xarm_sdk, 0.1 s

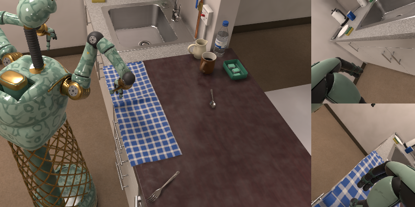R 224 -296 66, 0 0 -100, 62 78 -1, 24, tips 13 24 103, 18 58 104, 4 62 105. L 329 192 105, 0 0 -100, -94 -34 0, 81, tips 13 10 103, 18 -89 104, 3 -89 105. Camera -709 -927 1173, 63 30 -72, 48 -88 5
right.set_servo_cartesian([224.2, -295.7, 65.6, -179.7, 0.0, 141.5])
right.set_gripper_position(249)
right.move_thumb(13.3, 23.9, 103.1)
right.move_index(17.7, 57.7, 104.3)
right.move_middle(3.7, 62.5, 104.7)
left.set_servo_cartesian([328.8, 192.3, 105.4, -180.0, -0.1, -70.2])
left.set_gripper_position(850)
left.move_thumb(12.7, 10.3, 103.3)
left.move_index(17.8, -89.0, 104.3)
left.move_middle(3.5, -89.5, 105.3)

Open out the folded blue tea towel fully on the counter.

right.set_servo_cartesian([205.7, -298.2, 60.1, -179.2, -0.4, 141.9])
right.set_gripper_position(397)
right.move_thumb(13.1, 14.2, 104.7)
right.move_index(17.7, 64.2, 105.8)
right.move_middle(3.7, 64.9, 105.6)
left.set_servo_cartesian([328.7, 192.3, 105.4, -180.0, -0.1, -70.1])
